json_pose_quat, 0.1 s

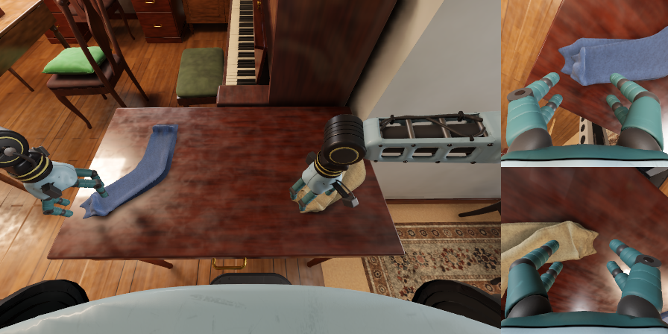R 350 -161 201, 0 0 -100, -50 87 0, 70, tips 19 -43 131, 19 43 131, -19 43 131, -19 -43 131. L 336 429 208, 0 -2 -100, 59 -81 1, 70, tips 18 43 131, 19 -43 131, -19 -43 131, -19 43 131. Base. Head 0 58. Camera 121 1 703, 53 0 -85, 0 -100 0
{"right": {"position": [0.350, -0.161, 0.201], "rotation": [0.001, 0.258, -0.966, 0.000], "gripper": 0.070, "thumb": [0.019, -0.043, 0.131], "index": [0.019, 0.043, 0.131], "middle": [-0.019, 0.043, 0.131], "ring": [-0.019, -0.043, 0.131]}, "left": {"position": [0.336, 0.429, 0.208], "rotation": [0.008, 0.950, 0.311, -0.004], "gripper": 0.070, "thumb": [0.018, 0.043, 0.131], "index": [0.019, -0.043, 0.131], "middle": [-0.019, -0.043, 0.131], "ring": [-0.019, 0.043, 0.131]}, "base": [0.000, 0.000, 0.000], "head": [0.000, 1.013]}

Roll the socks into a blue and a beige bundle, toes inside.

{"right": {"position": [0.350, -0.161, 0.200], "index": [0.019, 0.044, 0.131], "middle": [-0.019, 0.043, 0.132]}, "left": {"position": [0.334, 0.451, 0.199], "rotation": [0.001, 0.949, 0.314, -0.001], "gripper": 0.071, "thumb": [0.018, 0.042, 0.131], "middle": [-0.019, -0.043, 0.132]}}
